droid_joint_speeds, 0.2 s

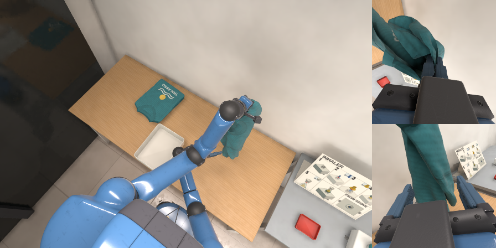R joints -51 33 61 -88 -93 87, 589 66 1199, 75 -66 -4, -66 -75 0, 90. L joints -19 67 93 -5 -114 92, 702 20 1532, 70 -16 -70, 68 -15 72, 7. Torso joints 845. Base. Camera 149 -31 2388, 34 24 -91, 57 -82 0

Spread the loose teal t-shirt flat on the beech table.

[0.19, 0.24, -0.44, -0.01, -0.05, 0.21, 0.28, -0.01, 0.00, 0.01, -0.01, -0.01, 0.00, 0.94, 0.000, 0.000, 0.000, 0.00]
